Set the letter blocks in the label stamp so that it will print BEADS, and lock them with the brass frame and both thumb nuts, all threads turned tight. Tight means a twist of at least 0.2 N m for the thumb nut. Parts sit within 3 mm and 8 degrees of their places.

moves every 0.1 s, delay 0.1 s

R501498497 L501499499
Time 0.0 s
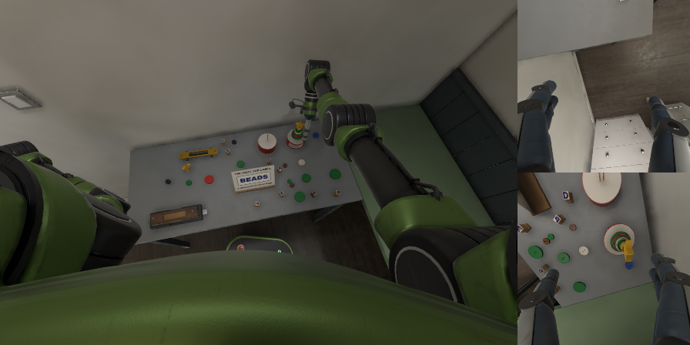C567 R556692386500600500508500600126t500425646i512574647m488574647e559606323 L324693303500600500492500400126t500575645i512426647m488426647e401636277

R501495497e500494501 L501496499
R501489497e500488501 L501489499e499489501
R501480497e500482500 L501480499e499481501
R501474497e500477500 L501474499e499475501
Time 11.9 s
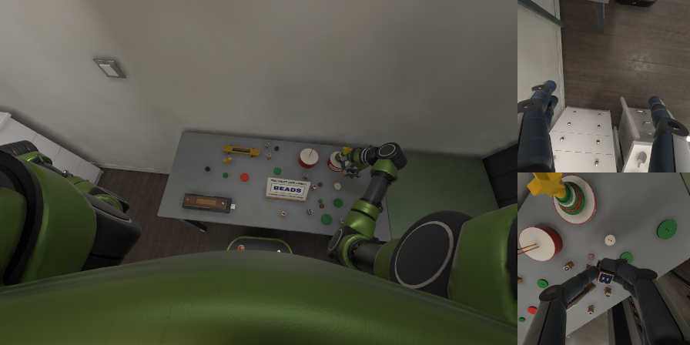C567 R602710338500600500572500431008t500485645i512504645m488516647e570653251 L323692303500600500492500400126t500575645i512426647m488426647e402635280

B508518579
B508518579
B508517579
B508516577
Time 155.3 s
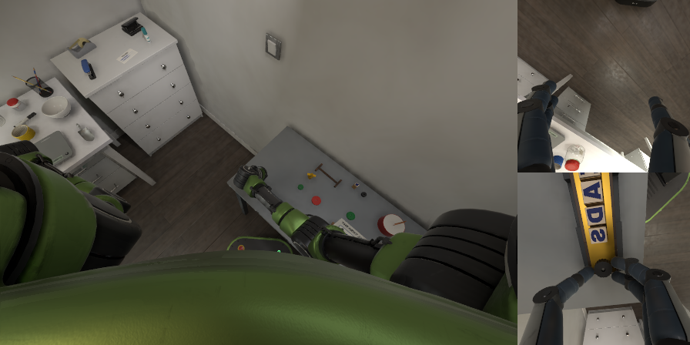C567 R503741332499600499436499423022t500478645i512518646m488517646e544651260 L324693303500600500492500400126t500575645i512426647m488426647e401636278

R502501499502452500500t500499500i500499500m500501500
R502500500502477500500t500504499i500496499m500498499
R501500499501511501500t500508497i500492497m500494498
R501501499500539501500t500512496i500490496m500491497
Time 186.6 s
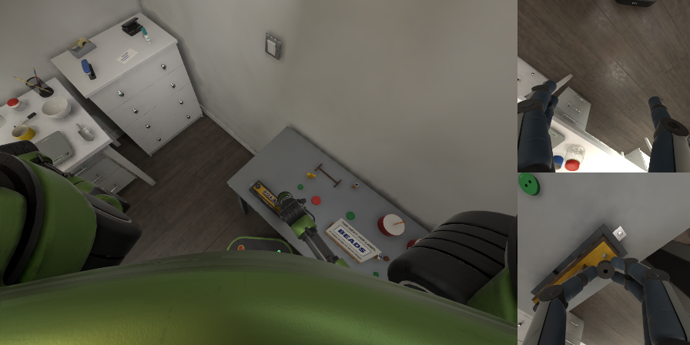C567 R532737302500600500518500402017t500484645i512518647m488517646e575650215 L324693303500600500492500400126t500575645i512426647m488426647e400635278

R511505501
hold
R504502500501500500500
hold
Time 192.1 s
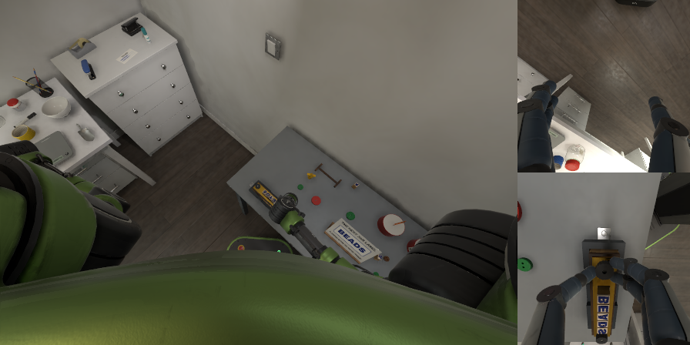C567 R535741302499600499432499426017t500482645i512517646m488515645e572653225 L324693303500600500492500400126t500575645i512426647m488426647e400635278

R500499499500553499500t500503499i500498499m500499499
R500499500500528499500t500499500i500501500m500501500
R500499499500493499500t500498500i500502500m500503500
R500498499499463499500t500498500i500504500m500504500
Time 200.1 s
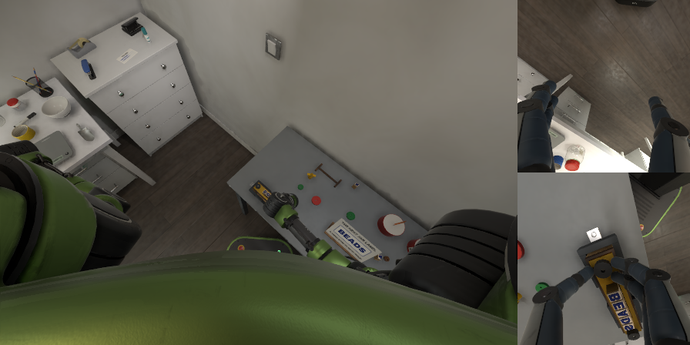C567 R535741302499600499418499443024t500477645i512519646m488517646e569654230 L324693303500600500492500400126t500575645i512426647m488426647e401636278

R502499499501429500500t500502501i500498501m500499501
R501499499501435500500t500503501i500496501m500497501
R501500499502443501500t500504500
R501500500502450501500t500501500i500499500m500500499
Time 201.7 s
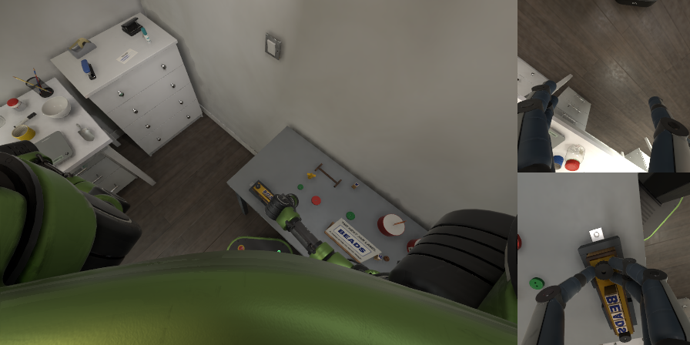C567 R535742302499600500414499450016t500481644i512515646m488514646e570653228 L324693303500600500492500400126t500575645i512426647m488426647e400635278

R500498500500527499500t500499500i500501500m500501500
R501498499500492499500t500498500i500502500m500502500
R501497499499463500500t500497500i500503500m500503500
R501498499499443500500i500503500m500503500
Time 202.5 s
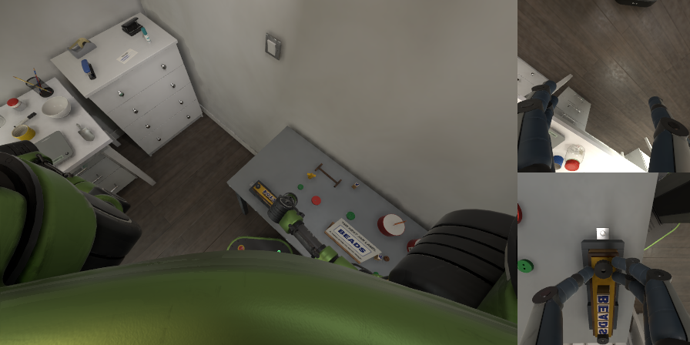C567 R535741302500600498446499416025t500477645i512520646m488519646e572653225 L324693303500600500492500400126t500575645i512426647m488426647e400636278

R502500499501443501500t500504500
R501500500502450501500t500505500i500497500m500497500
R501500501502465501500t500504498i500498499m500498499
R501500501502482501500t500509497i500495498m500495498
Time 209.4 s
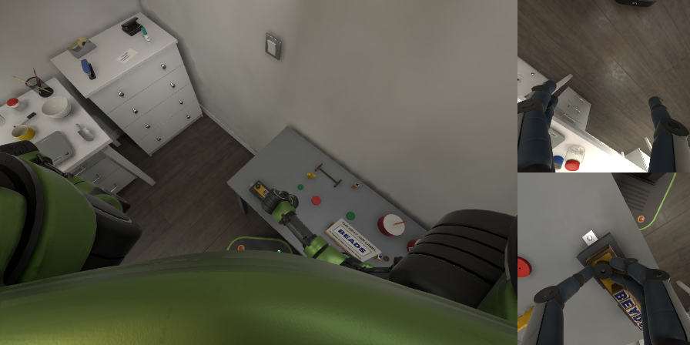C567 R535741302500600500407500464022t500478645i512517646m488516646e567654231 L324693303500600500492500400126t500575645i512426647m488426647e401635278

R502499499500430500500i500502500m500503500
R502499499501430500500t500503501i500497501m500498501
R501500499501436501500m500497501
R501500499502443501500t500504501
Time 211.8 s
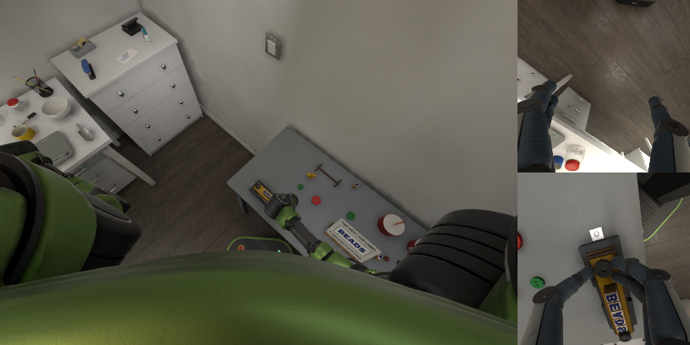C567 R535741302500600499425499434024t500477645i512519646m488518646e571653227 L324693303500600500492500400126t500575645i512426647m488426647e401636278

R501500499501436501500t500503501
R502500499502443501500t500504500i500496500
R501501500502451501500t500501499i500499499m500501500
R501500501502466501500t500505498i500497498m500498499
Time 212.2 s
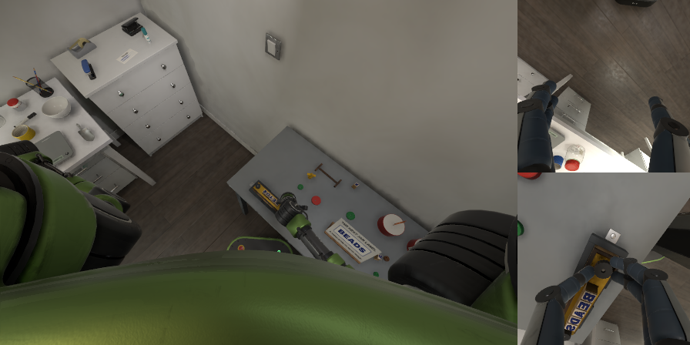C567 R535741302501600498488498401021t500479646i512517647m488517647e574651218 L324693303500600500492500400126t500575645i512426647m488426647e400635278

R501500501502484501500t500510497i500493498m500494498
R501500500501507501500t500512496i500490497m500491497
R501500499501526500500
R501500499501540500500t500507498i500492498m500494499
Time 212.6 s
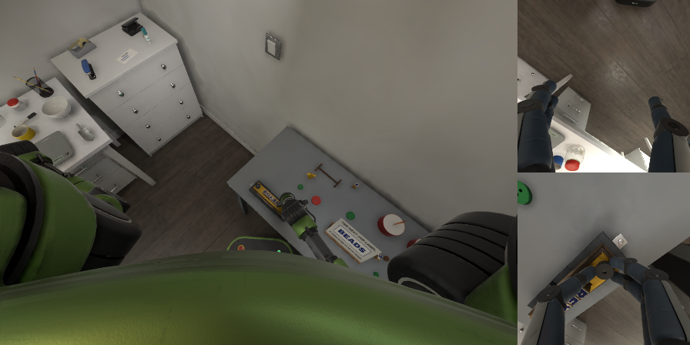C567 R535741302500600499513499401017t500482645i512516646m488515646e574650215 L324693303500600500492500400126t500575645i512426647m488426647e400635278

R501499500501553500500m500495498
R501499500501563500500t500510497i500492497m500495498
R501499500501569499500t500512496i500491497m500494498
R501499500501572499500m500493498
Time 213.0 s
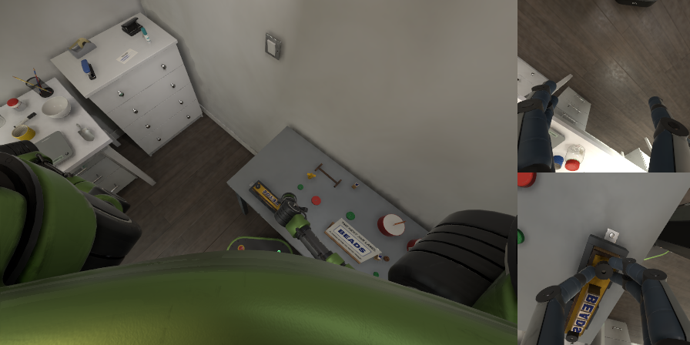C567 R535741302499600498463498407017t500481645i512515646m488514646e574651221 L324693303500600500492500400126t500575645i512426647m488426647e400635278

R500499500501573498500
R500499500500570498500t500509497i500493498m500495498
R500499500500550498500t500503499i500498499m500499499
R500499500500524499500t500499500i500501500m500501500
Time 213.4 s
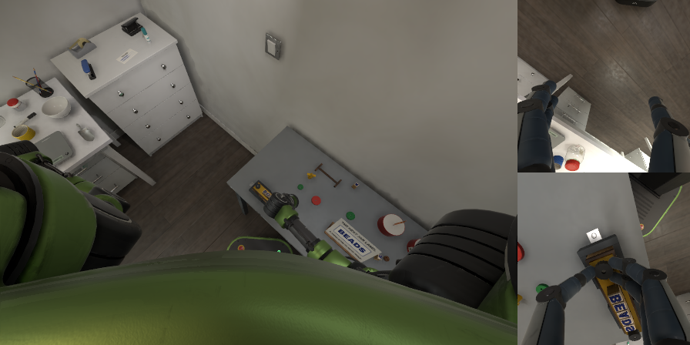C567 R535741302499600500408499460017t500481645i512515646m488514646e568654231 L324693303500600500492500400126t500575645i512426647m488426647e400635278

R500498500500489499500t500498500i500502500m500503500
R500497500500461500500t500497500i500503500m500504500
R501497499500442500500t500497500i500503500m500504500
R502498498500433500500
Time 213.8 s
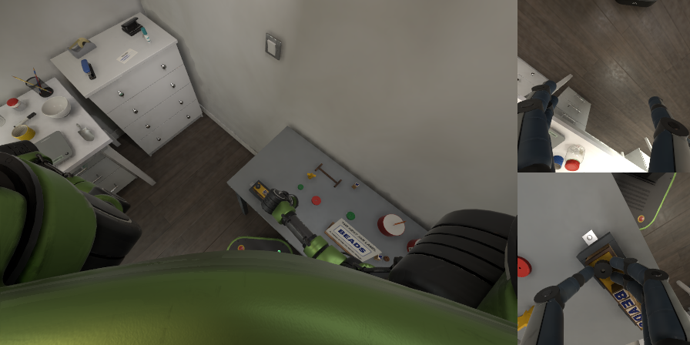C567 R535741302500600500407500464022t500478645i512518647m488516646e567654232 L324693303500600500492500400126t500575645i512426647m488426647e401636278

R502499498500430500500t500499500i500503500m500503500
R502499499501430500500t500504500i500496500m500497501
R502500499501436501500m500497501
R501501499501443501500t500504500
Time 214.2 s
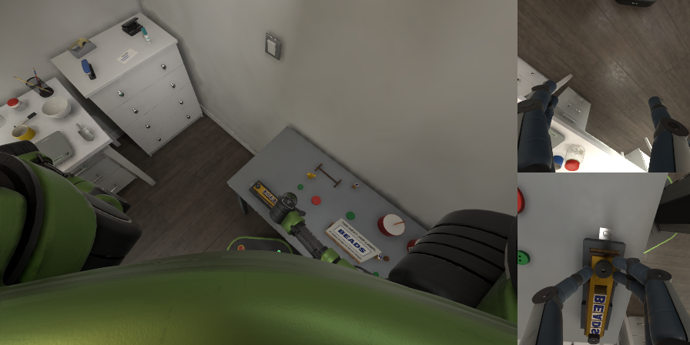C567 R535741302500600498456498410026t500477645i512520646m488519646e573652222 L324693303500600500492500400126t500575645i512426647m488426647e400636278

R501501500502451501500t500501500i500499500m500499500
R501500501502467501500t500505499i500497499m500497499
R501500501502484501500t500510496i500494497m500494497
R501500500501507500500t500512495i500490496m500492496
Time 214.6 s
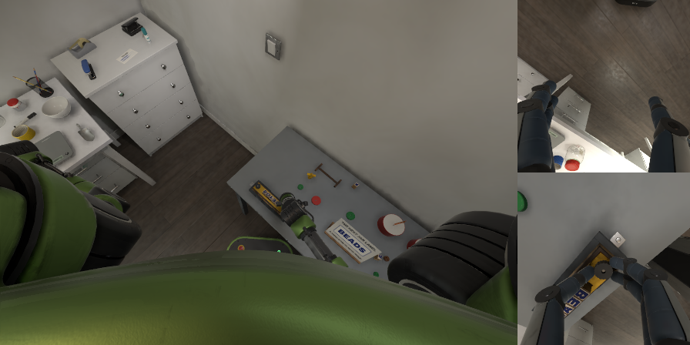C567 R535741302501600498511498401020t500479645i512517647m488516647e574650215 L324693303500600500492500400126t500575645i512426647m488426647e400635278

R501500499501525500500t500510496m500492497
R501499500501540500500t500511496i500489496m500492497
R501499500501553500500i500490497m500492498
R501499500501563500500
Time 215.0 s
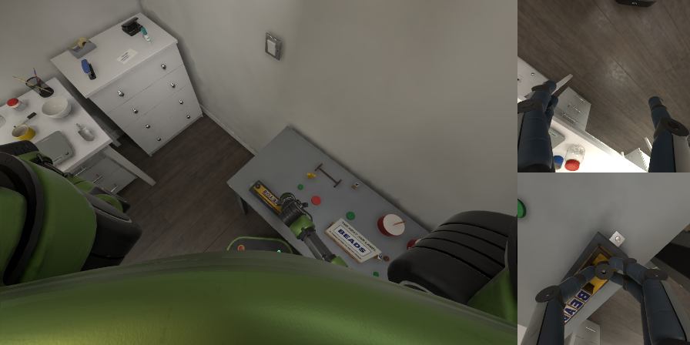C567 R535742302500600499494499400017t500481644i512515646m488514645e574650217 L324693303500600500492500400126t500575645i512426647m488426647e400635278

R501499500501569499500
R501499500501572498500
R501499500501573498500
R501499500501570498500
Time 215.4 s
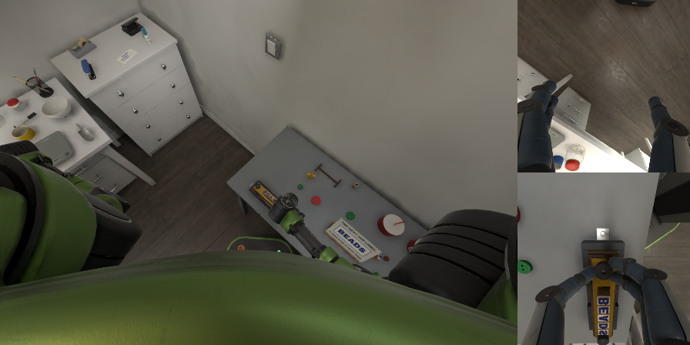C567 R535742302499600499431498428016t500481644i512515646m488514646e571653226 L324693303500600500492500400126t500575645i512426647m488426647e400635278

R501498500500551498500
hold
R500499500500513499500
hold
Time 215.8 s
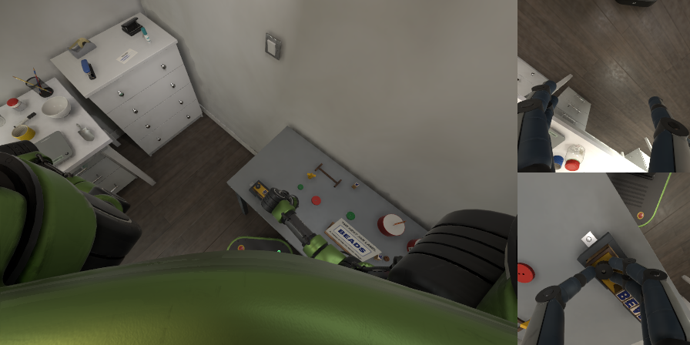C567 R535742302500600500402500481017t500481644i512515646m488514646e566654233 L324693303500600500492500400126t500575645i512426647m488426647e400635278

R500499499500502500500
hold
Rt500508497i500493497m500495498
R500499500500499500500t500503499i500498499m500498499
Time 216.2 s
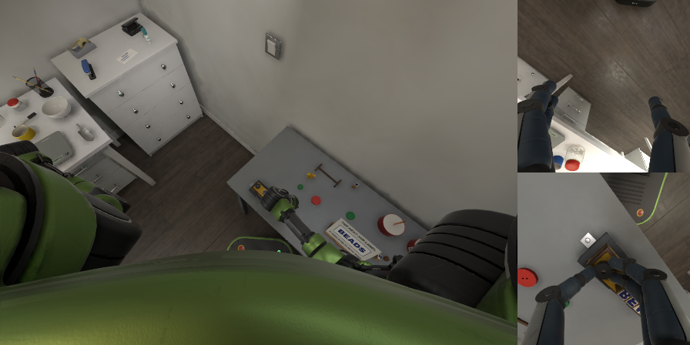C567 R535742302500600500401500485017t500481645i512515646m488514646e565654234 L324693303500600500492500400126t500575645i512426647m488426647e400636278

R500499500500495500500t500499500i500501500m500501500
R500498499500476500500t500498500i500502500m500502500
R501497499500456500500t500497500i500503500m500504500
R501497499500440500500i500503500
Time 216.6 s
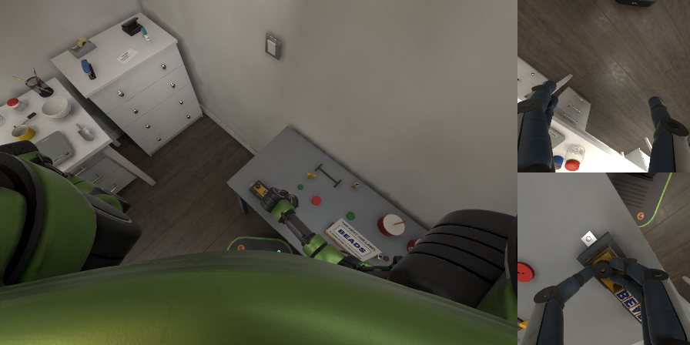C567 R535741302500600499404500472021t500478645i512517646m488515646e566654233 L324693303500600500492500400126t500575645i512426647m488426647e401635278

R502498499500432500500
R502499498500429501500t500501500i500503500m500504500
R502499499501429501500t500503501i500497501m500497501
R501500499501436501500m500497501
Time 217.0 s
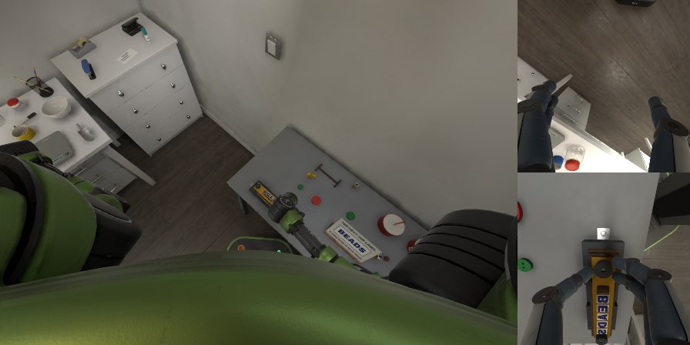C567 R535741302500600498448498415025t500477645i512520646m488519646e572653225 L324693303500600500492500400126t500575645i512426647m488426647e400636278

R501500499502443501500t500504500i500495500
R501501500502451501500t500501499i500499499m500500499
R502500501502466501500t500506498i500496498m500497498
R502500501502484501500t500511496i500493497m500493497
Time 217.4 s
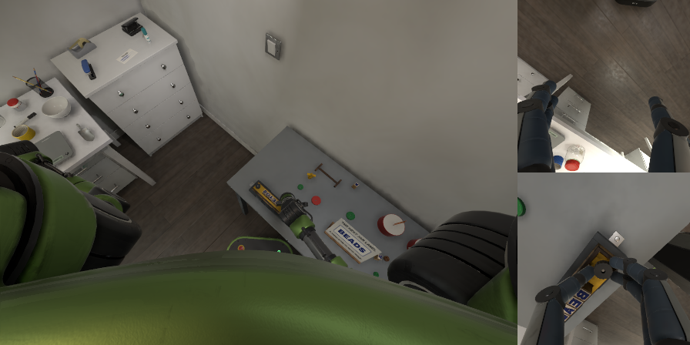C567 R535741302501600498508498400020t500479645i512517647m488516646e574650217 L324693303500600500492500400126t500575645i512426647m488426647e400635278

R501500500501507500500i500492497
R501500499501526500500
R501499499501540500500t500509497i500491497m500493498
R501499500501553500500
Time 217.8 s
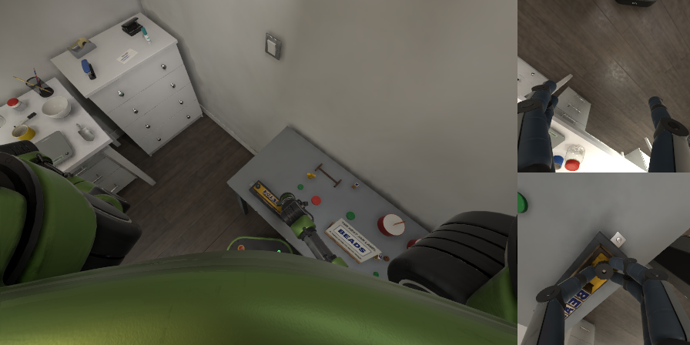C567 R535742302500600499500499400017t500481645i512516646m488515646e574650216 L324693303500600500492500400126t500575645i512426647m488426647e400635278

R501499500501562500500t500511496i500491497m500492497
R501499500501569499500
R501499500501572498500
R501499500501573498500m500493498
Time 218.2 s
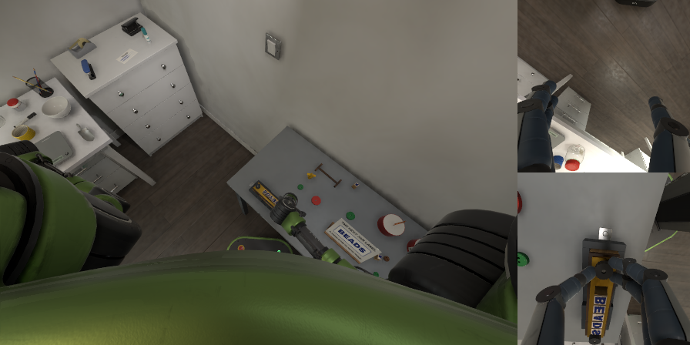C567 R535742302499600499438498421016t500481645i512515646m488514645e573652223 L324693303500600500492500400126t500575645i512426647m488426647e400635278

R501499500500569498500t500508497i500494498m500495498
R501499500500550498500t500503499i500498499m500498499
R500498500500524499500t500499500i500501500m500501500
R500498499500489499500t500498500i500502500m500502500
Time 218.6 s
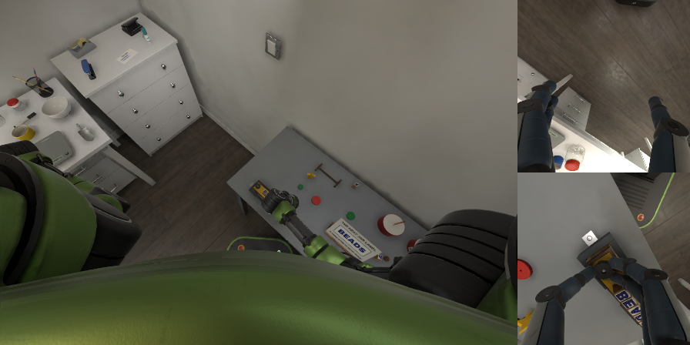C567 R535742302500600500403500477018t500481645i512516646m488515645e566654232 L324693303500600500492500400126t500575645i512426647m488426647e400635278

R500497499499460500500t500497500i500503500m500503500
R501497499499441500500
R502498498500433500500
R501499498500430500500i500502500m500503500
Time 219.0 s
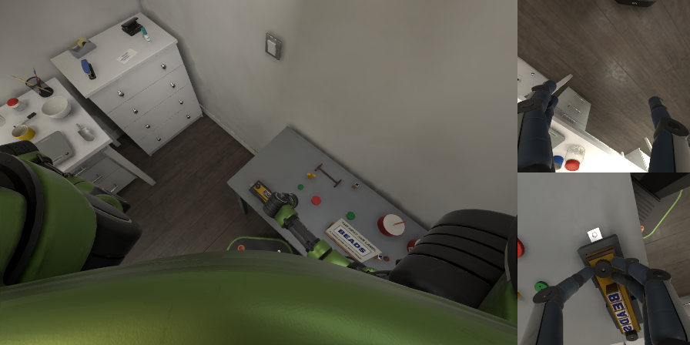C567 R535741302500600499419499441024t500478645i512519646m488518646e569654229 L324693303500600500492500400126t500575645i512426647m488426647e401636278

R501499499501430500500t500503501i500497501m500498501
R501500499501436501500
R502500499501443501500t500504501
R501501500502451501500t500501499i500499499m500500499
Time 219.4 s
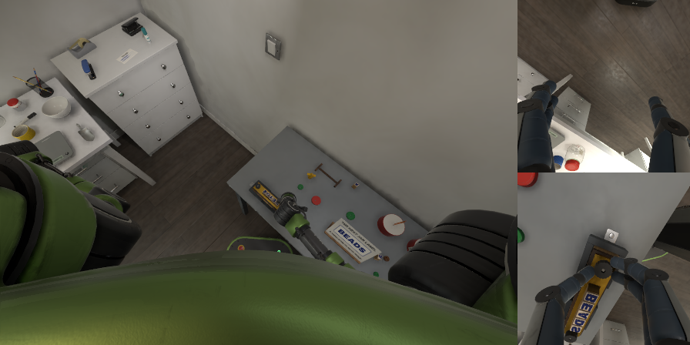C567 R535741302501600498481498402021t500479646i512517647m488517646e574651220 L324693303500600500492500400126t500575645i512426647m488426647e400635278

R501501501502466501500t500506497i500496498m500497498
R501500501502484501500t500511496i500493497m500494498
R501500500501507501500t500512496i500491497m500492498
R501499499501526501500t500509497m500493498
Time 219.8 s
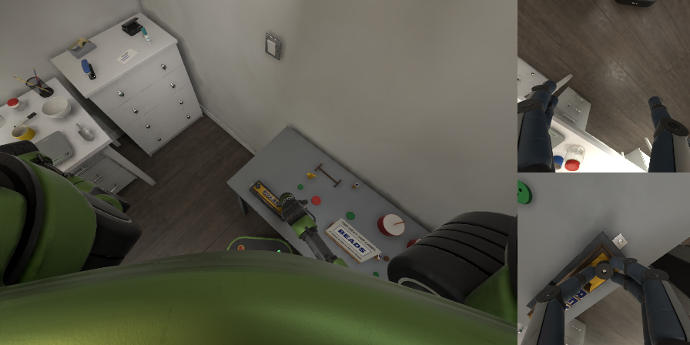C567 R535741302501600499515499401017t500482645i512517646m488516646e573650215 L324693303500600500492500400126t500575645i512426647m488426647e400635278

R501499499501540500500t500506498i500493498m500495498
R501499500501553500500t500507498i500493498
R501499500501563499500t500509497m500495498
R501499500501569499500t500511496i500492497m500494498
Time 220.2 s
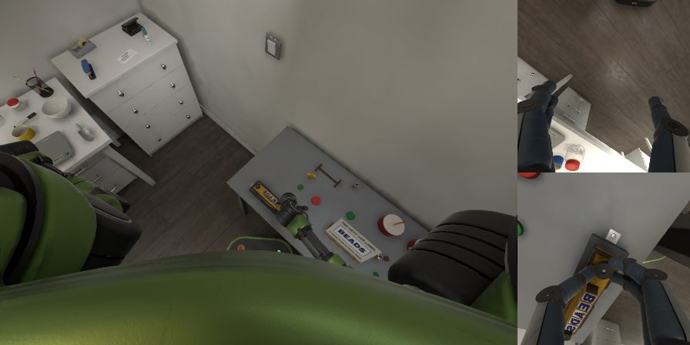C567 R535742302500600498472498404017t500481645i512515646m488514645e574651219 L324693303500600500492500400126t500575645i512426647m488426647e400635278

R501499500501572499500
R501499500501573499500
R501499500501569498500t500508497i500494498m500495498
R501499500500550498500t500503499i500498499m500499499
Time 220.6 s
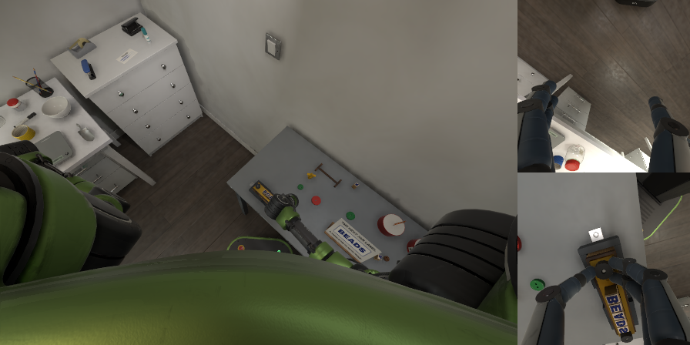C567 R535742302499600500413499451017t500481645i512515646m488514645e570653228 L324693303500600500492500400126t500575645i512426647m488426647e400635278

R500499500500524498500t500499500i500501500m500501500
R500498499499489499500t500498500i500502500m500502500
R500497499499461500500t500497500i500503500m500503500
R501497499499442500500
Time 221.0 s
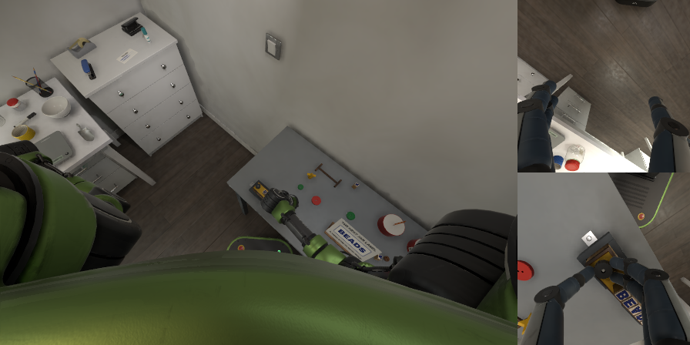C567 R535741302500600500404500471021t500479645i512517646m488516645e566654233 L324693303500600500492500400126t500575645i512426647m488426647e401636278

R502498498500433500500
R501499499501429501500i500503500m500502500
R501499499501430501500t500503501i500497501m500499502
R501500499501436501500
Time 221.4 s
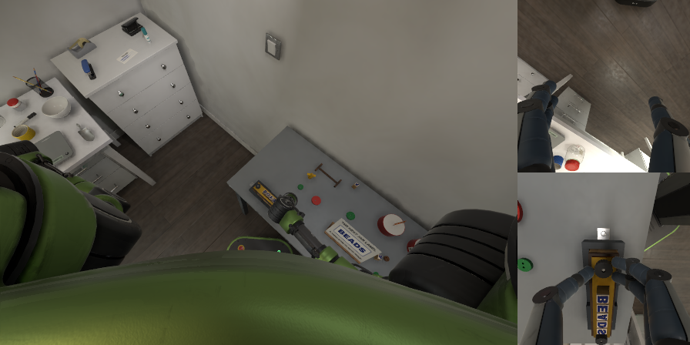C567 R535741302500600498448498415025t500477645i512520646m488518645e572652225 L324693303500600500492500400126t500575645i512426647m488426647e400636278

R502500499501444501500t500504500i500496500m500497501
R501501500502451501500t500501499i500499499m500499499
R501500501502466501500t500506498i500496498m500497498
R501500501502484501500t500511496i500493497m500494497
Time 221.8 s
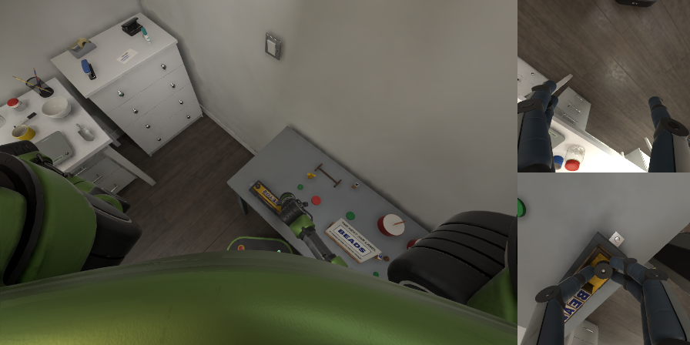C567 R535741302501600498507498400020t500479645i512517646m488516646e574650217 L324693303500600500492500400126t500575645i512426647m488426647e400635278

R501500500501507501500t500512496i500491497m500492498
R501500499501526500500t500511496i500489496m500491497
R501499499501540500500
R501499499501552500500
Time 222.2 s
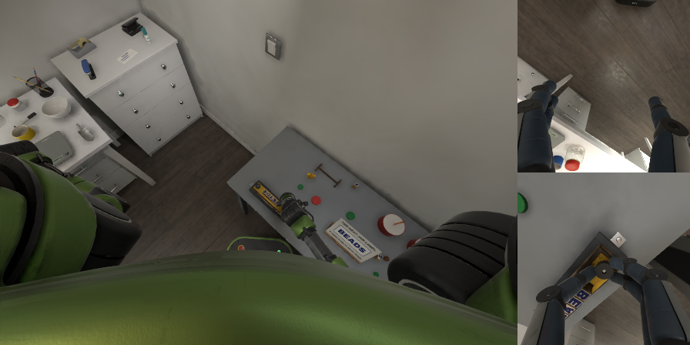C567 R535742302500600499500499400017t500482645i512516646m488515646e574650216 L324693303500600500492500400126t500575645i512426647m488426647e400635278

R501499500501562500500i500491497
R501499500501569499500
R501499500501572498500
R500499500501574498500
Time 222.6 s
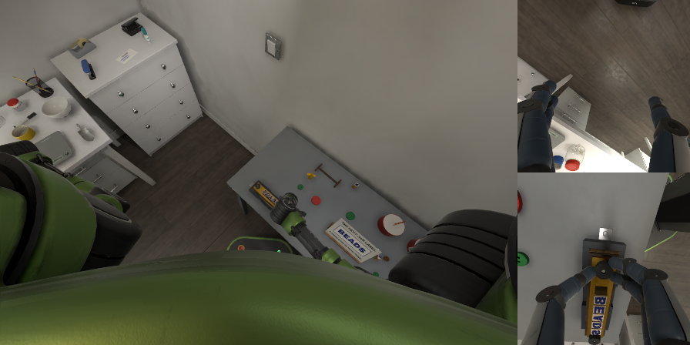C567 R535742302499600499439498421017t500481645i512515646m488514645e573652223 L324693303500600500492500400126t500575645i512426647m488426647e400635278

R500499500501570498500t500509497i500494498m500495498
R500499500500550498500t500503499i500498499m500498499
R500498500500524499500t500499500i500501500m500501500
R500498500499489499500t500498500i500502500m500502500
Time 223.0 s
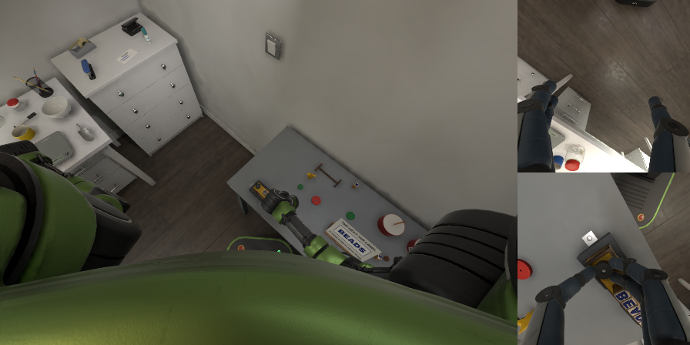C567 R535742302500600500403500477018t500480645i512516646m488515645e566654232 L324693303500600500492500400126t500575645i512426647m488426647e400635278

R500497499500461500500t500497500i500503500m500503500
R501497499500442500500m500503500
R502498498500433500500
R502499498500430500500i500503500m500503500
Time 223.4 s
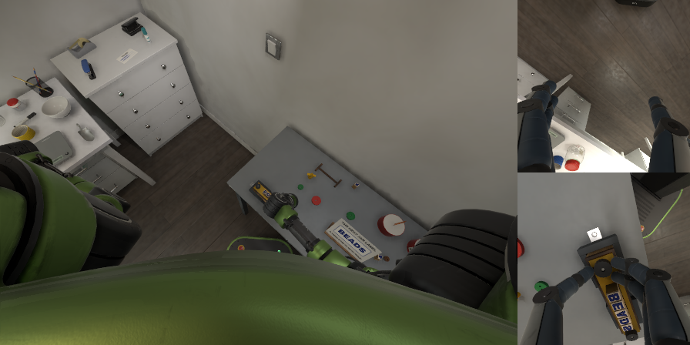C567 R535741302500600499419499441024t500477645i512519646m488518645e569654229 L324693303500600500492500400126t500575645i512426647m488426647e401636278

R502499499501430500500t500503501i500497501m500498501
R502500499501436501500
R501500499501443501500t500504501
R501501500502451501500t500501500i500499500m500501500
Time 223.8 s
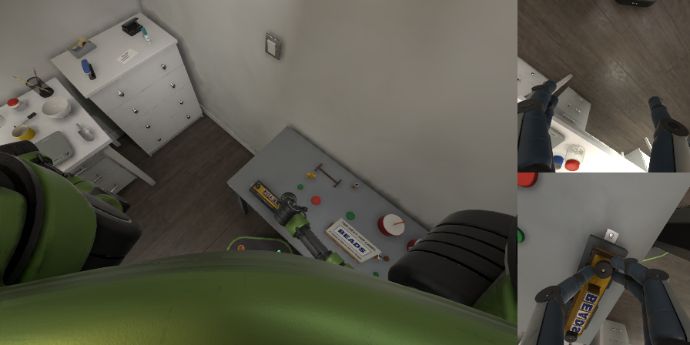C567 R535741302501600498481498402021t500479646i512517647m488517646e574651220 L324693303500600500492500400126t500575645i512426647m488426647e400635278

R501500501502466501500t500506498i500497499m500498499
R501500501502484501500t500510496i500493497m500494498
R501500500501507501500t500511496i500492497m500493498
R501500499501526500500t500507497i500493497m500495498
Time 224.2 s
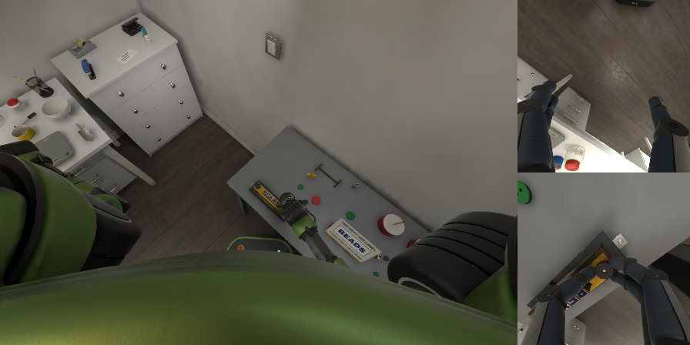C567 R535741302501600499515499401017t500482645i512516647m488516646e573650215 L324693303500600500492500400126t500575645i512426647m488426647e400635278

R501499499501540500500t500508497i500492497m500494498
R501499500501553500500
R501499500501562500500t500511497m500494499
R501499500501569499500t500512496i500492498m500493498
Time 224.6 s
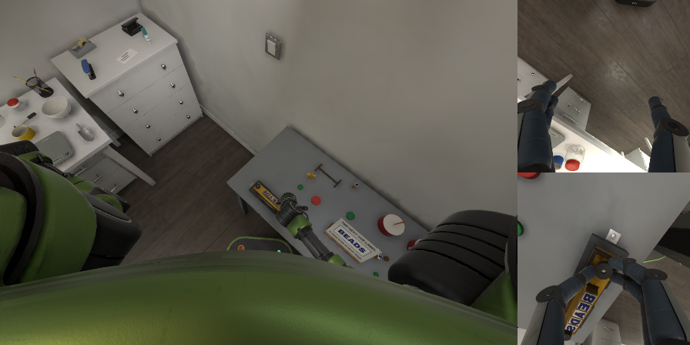C567 R535742302500600499472498404017t500481645i512515646m488515645e574651218 L324693303500600500492500400126t500575645i512426647m488426647e400635278

R501499500501572498500i500491497
R501499500501573498500m500493497
R501499500500570498500t500512496
R501499500500551498500
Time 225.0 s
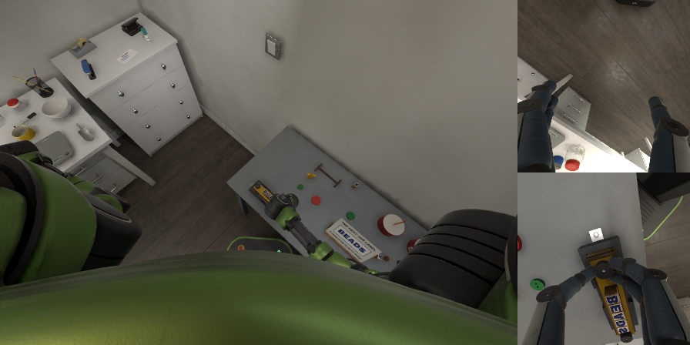C567 R535742302499600500413499451016t500481645i512515646m488514646e570653228 L324693303500600500492500400126t500575645i512426647m488426647e400635278

R501499500500530499500
hold
hold
hold
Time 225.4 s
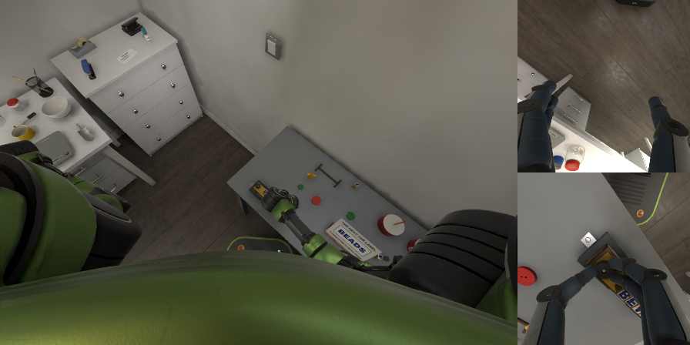C567 R535742302500600500401500484016t500481645i512515646m488514645e565654234 L324693303500600500492500400126t500575645i512426647m488426647e401636278

R500499499
hold
Rt500508497i500494498m500496498
R500499500500499500500t500503499i500498499m500498499
R500499499500495499500t500499500i500501500m500501500
R500498499500476500500t500498500i500502500m500502500
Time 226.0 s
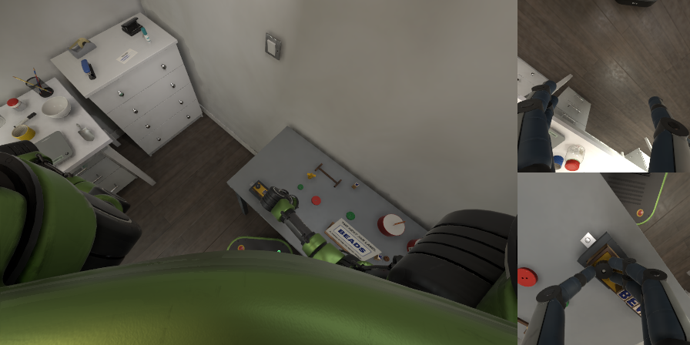C567 R535741302500600500401500484017t500481645i512515646m488515645e565654234 L324693303500600500492500400126t500575645i512426647m488426647e400635278

R500497499500456500500t500497500i500503500m500503500
R501497499500440500500i500503500m500504500
R502498499500432500500t500498500
R502499498500429500500t500499500i500503500m500503500
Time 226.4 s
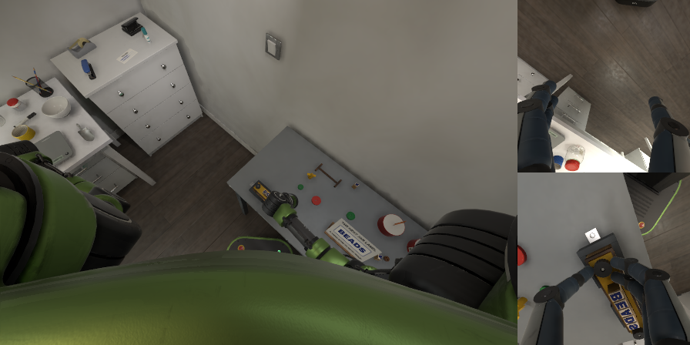C567 R535741302500600499414500449024t500477645i512518646m488517645e569654230 L324693303500600500492500400126t500575645i512426647m488426647e401635278

R502499499500430500500t500504500i500496500m500498501
R501500499501436501500
R501501499501444501500t500505500
R501501500502451501500t500501500i500501500m500501500
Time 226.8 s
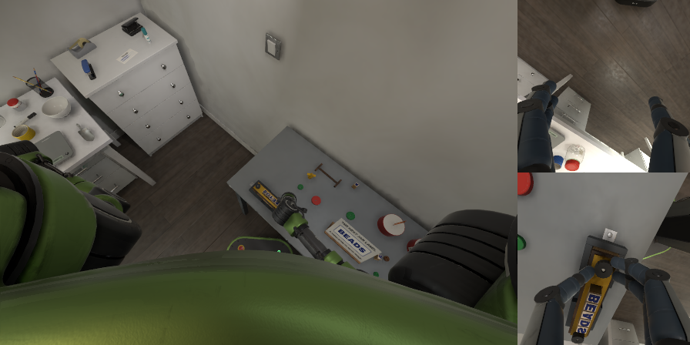C567 R535741302501600498473498404022t500479645i512517646m488518646e574651220 L324693303500600500492500400126t500575645i512426647m488426647e400636278

R501501501502466501500t500505498i500497499m500498499
R501500501502484501500t500510496i500493498m500494498
R501500500501507501500t500512495i500490496m500491497
R501500499501526500500i500489496
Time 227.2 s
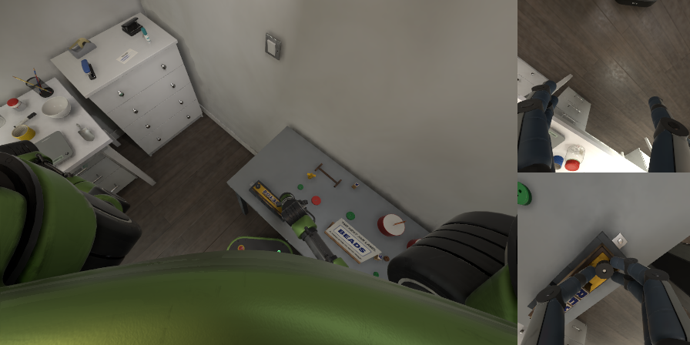C567 R535741302501600499515499401019t500481645i512517647m488516646e573650215 L324693303500600500492500400126t500575645i512426647m488426647e400635278

R501499499501540500500t500507498i500492497m500495498
R501499499501552500500t500508498i500492498
R501499500501562500500t500510497i500491497m500495498
R501499500501569499500t500512496m500494498
